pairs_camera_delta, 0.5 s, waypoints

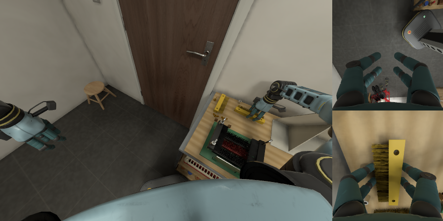R 543 24 695, 0 58 81, -61 65 -46, 50, tips 18 -33 130, 19 34 131, -19 34 131, -19 -33 131. L -399 100 393, 0 58 81, 79 50 -36, 27, tips 19 21 131, 19 -22 131, -19 -21 131, -19 21 131. Base. Head -11 54. Camera 611, 0 -58 -81

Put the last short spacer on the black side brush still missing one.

R: position x=-55 y=-37 z=-84 rotation rx=+0.0 ry=-14.7 rz=-19.8 grip=-15 thumb thumb_x=+0 thumb_y=+14 thumb_z=-3 index index_x=+0 index_y=-23 index_z=-6 middle middle_x=+0 middle_y=-23 middle_z=-6 ring ring_x=+0 ring_y=+22 ring_z=-5 | L: position x=+0 y=+0 z=+0 grip=+1 middle middle_x=+0 middle_y=+1 middle_z=+0 ring ring_x=+0 ring_y=+0 ring_z=+0 | base forward=+0 left=+0 turn_left=+0.0
